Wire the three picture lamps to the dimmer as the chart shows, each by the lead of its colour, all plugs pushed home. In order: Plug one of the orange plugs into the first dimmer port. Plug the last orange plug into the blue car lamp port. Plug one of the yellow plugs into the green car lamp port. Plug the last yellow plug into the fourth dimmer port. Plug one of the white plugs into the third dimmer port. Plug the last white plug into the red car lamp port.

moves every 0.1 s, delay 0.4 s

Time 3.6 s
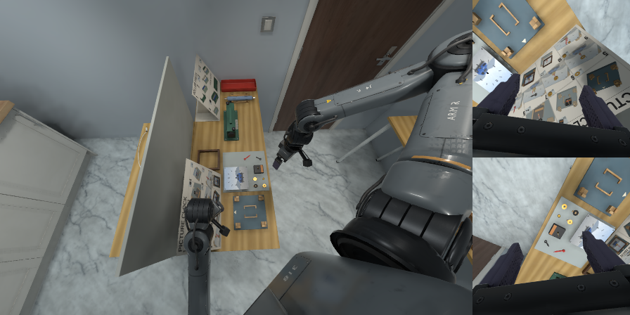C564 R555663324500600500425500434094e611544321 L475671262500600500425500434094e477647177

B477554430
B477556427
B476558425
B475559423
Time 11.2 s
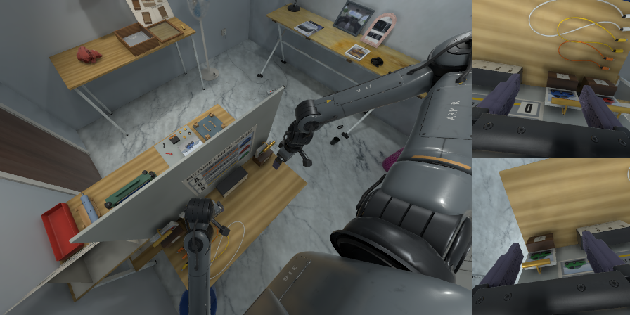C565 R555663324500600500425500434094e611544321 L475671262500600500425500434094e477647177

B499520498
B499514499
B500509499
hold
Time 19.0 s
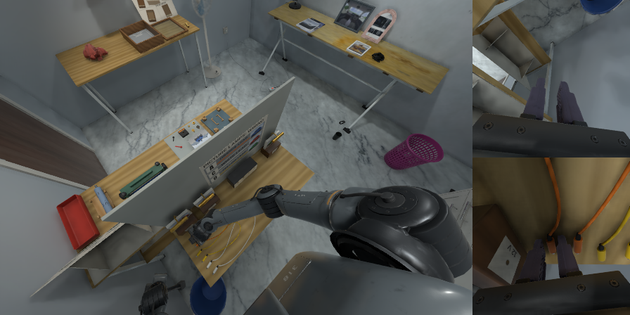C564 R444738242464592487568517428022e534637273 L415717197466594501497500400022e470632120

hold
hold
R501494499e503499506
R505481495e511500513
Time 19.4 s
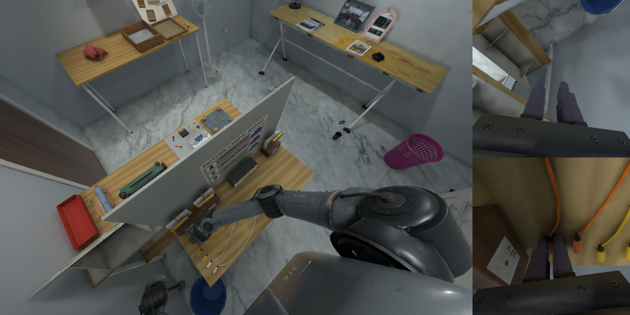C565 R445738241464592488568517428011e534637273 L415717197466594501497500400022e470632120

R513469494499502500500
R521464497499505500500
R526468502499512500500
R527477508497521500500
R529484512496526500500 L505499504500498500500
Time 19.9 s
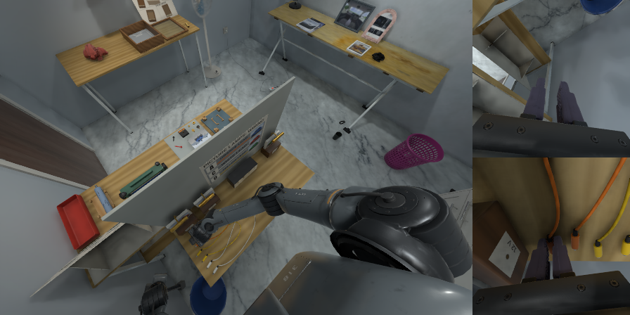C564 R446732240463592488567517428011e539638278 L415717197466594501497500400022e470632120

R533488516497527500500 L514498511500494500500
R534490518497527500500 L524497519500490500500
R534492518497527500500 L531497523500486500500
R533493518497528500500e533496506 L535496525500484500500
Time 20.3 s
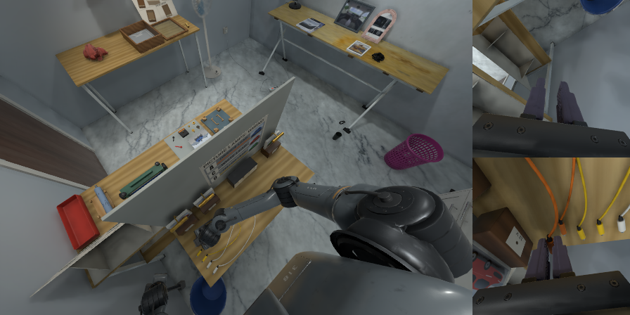C565 R458720242461592494548515414011e557640283 L416717197466594501498500400022e469632120

R533494519497527500500 L538496527499483500500
R533494520497527500500 L538499529499482500500
R534493519497527500500 L536504531500481500500
R536492517497527500500 L535510533500481499500
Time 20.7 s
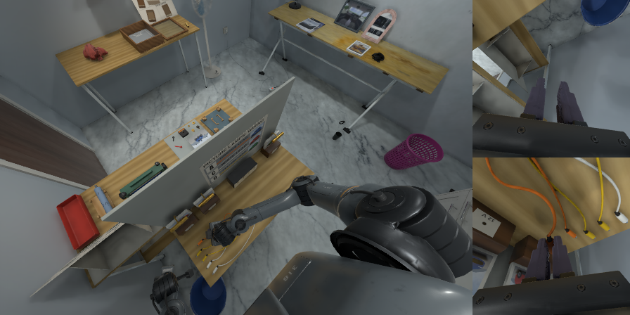C565 R473715250461592506509510401011e574640285 L427715206466594495515500401022e456635128

R536492517497527500500 L532515534500482499500
R534493517497526500500 L527517533500483500500
R531495515498523500500 L521517529500485500500
R525496512499519500500 L515515523500488499500
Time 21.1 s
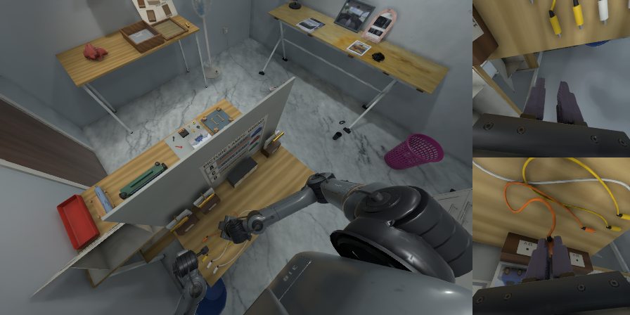C565 R488712258466592516467504406011e587637287 L443716219469594486542500409022e446640151

R517497509499514500500 L510511517500492499500
R509498505499508500500 L505507509500496500500
L502503504
R500500500
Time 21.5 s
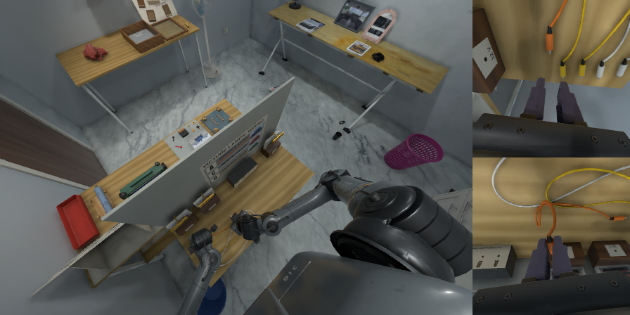C564 R502709265473593524435501424011e596633288 L454724233474594478564500423022e457646168

hold
hold
hold
hold
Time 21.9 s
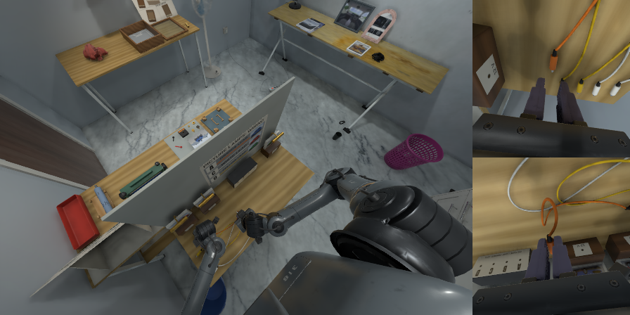C564 R506708267476594526427500432011e597632288 L456726236475594477568500427022e460646171

hold
hold
L503510504500496500500
L506519507500493500500
L508520506500495500500
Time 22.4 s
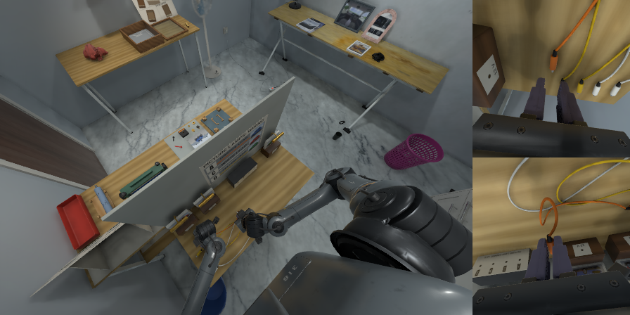C564 R506708267476594526427500431011e597632288 L456726236475594477568500426022e460646171

L504517503501497500500
L501515500
L500513500
L500507500
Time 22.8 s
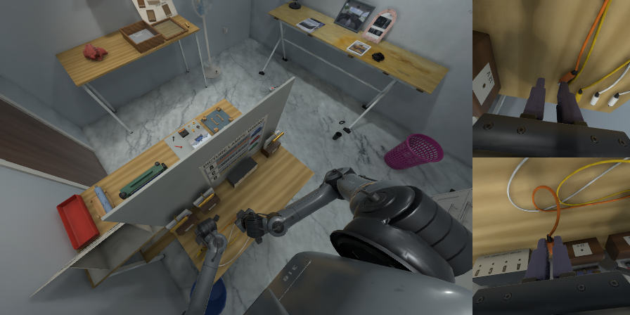C564 R506708267476594526427500431011e597632288 L458733239477594475573499431022e468647175

L500502500e498500499
L500500500
hold
L501498500
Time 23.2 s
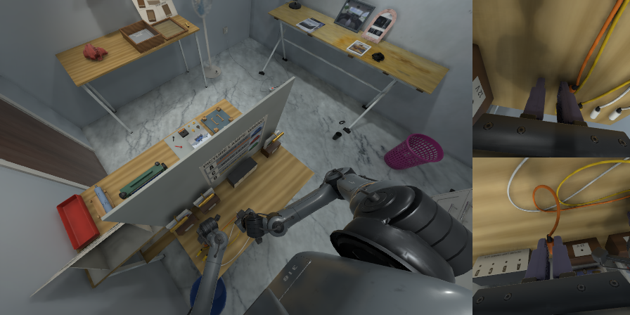C564 R506708267476594526427500431011e597632288 L459738239477594475574500432022e473647177

L501489498
L501481497500503500500
L501483495499511500500
L502490494499518500500
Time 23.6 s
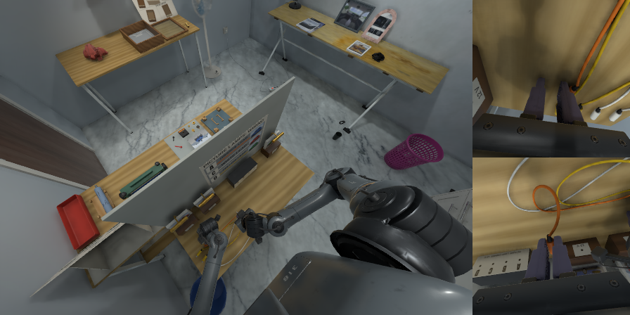C564 R506709267476594526427500431011e597632288 L459738239477594476574500432022e472647176

L504493493500522500500
L505494492500523500500
L504495492500520501500
L504496493500517500500
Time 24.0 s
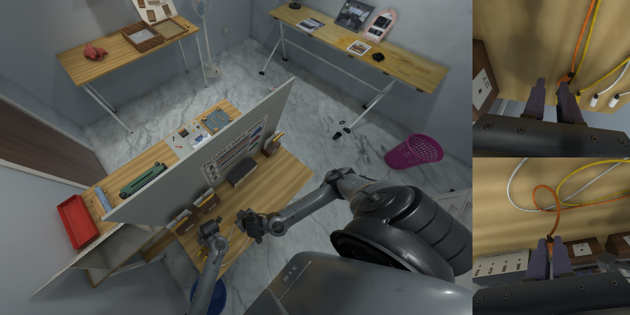C564 R506709267476594526427500431011e597632288 L459731237474594479562500422022e464647171

L504497495500513500500
L503498496500509500500
hold
L500500500499501500500
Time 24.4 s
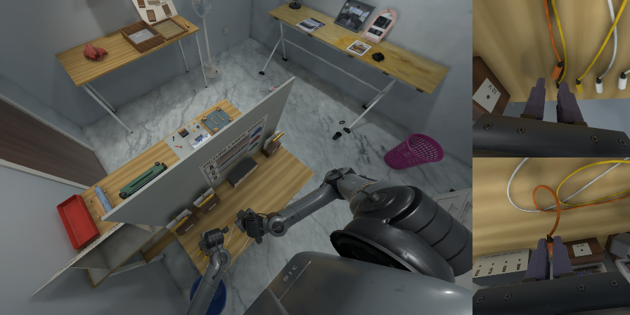C564 R506709267476594526427500431011e597632288 L462729233468594488534500406022e457645164

hold
hold
L501507501503496494500
L501516501504493489500
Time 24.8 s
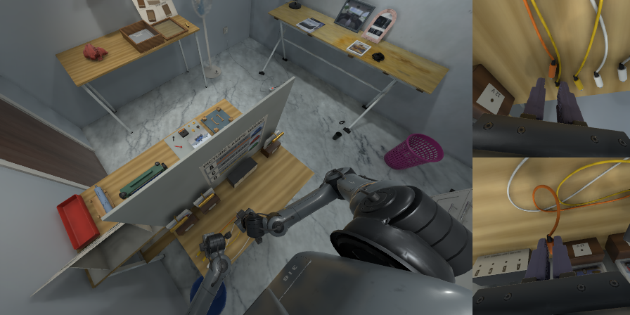C565 R506709267476594526427500431011e597632288 L462728232467594491527500404022e455645162

L501519497503495490500
L499517499503498493500
L498513500502499496500
L499508501
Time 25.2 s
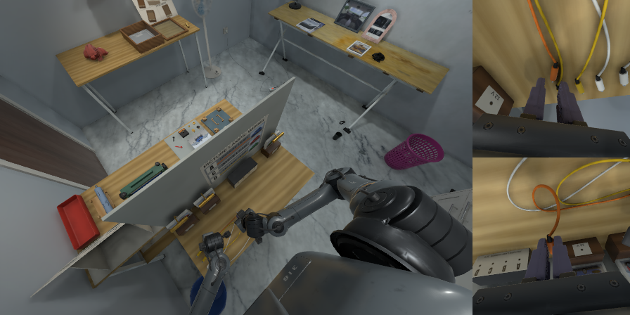C565 R506709267476594526427500431011e597632288 L463732233476597492532500405022e465646158

L499504504
L498501507
L498500509499500502500
L498501508499500504500
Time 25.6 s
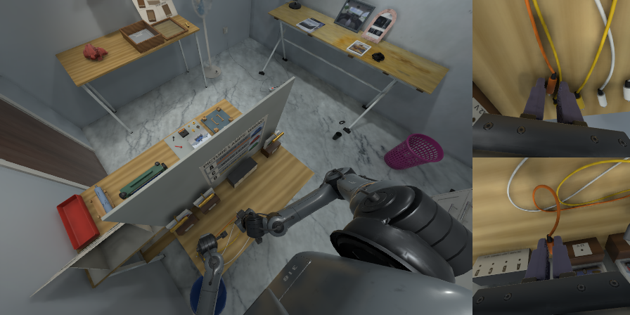C565 R506709267476594526427500431011e597632288 L462737233483598494534500406022e474647156

L499502505498500507500
L500502500497500509500
L500502499497500508500
L500502499498500505500
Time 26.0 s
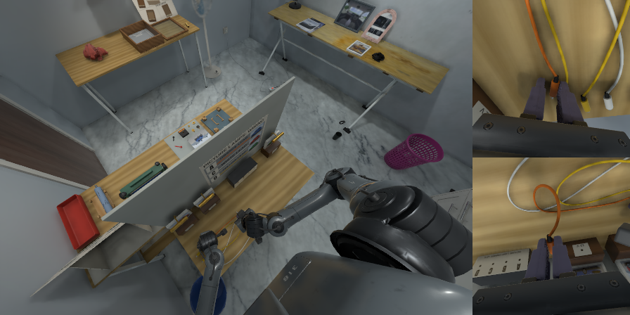C564 R506709267476594526427500431011e597632288 L461738236479598493534500406022e472647160

L500501500499500502500
hold
hold
L500501500500500500478
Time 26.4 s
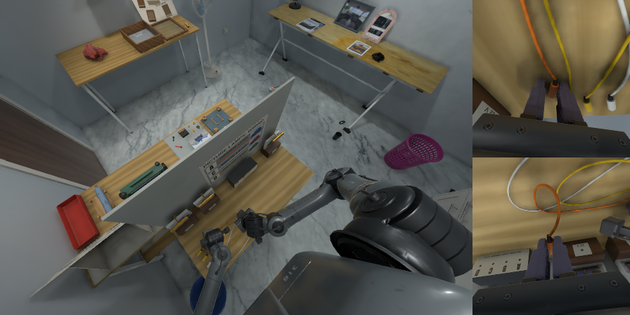C564 R506709267476594526427500431011e597632288 L461739236469594489534500406022e467647166

hold
hold
hold
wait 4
R500500501 L500499500
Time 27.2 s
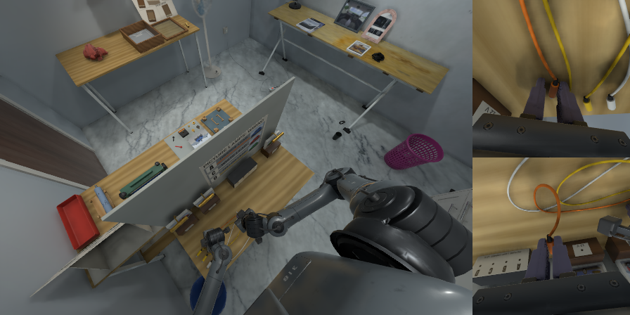C565 R506709267476594526427500431011e597632288 L461739236468594489534500406022e467647167

R499502505 L500485500e486498495
R499505510 L499469500
R497506513 L499457503500502500500
R497506516 L502452507500505500500
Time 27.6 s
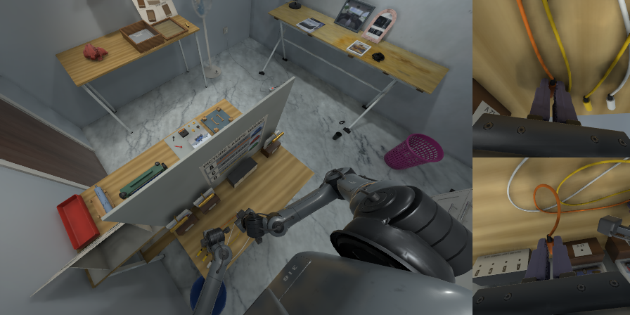C564 R506709267476594526427500431011e597632288 L461738236468594489533500406011e467647167

R497506519 L504458513499514500500
R498507522 L506469518499523500500
R499509524500500499500 L508477521499527500500
R498510525 L509483523500528500500
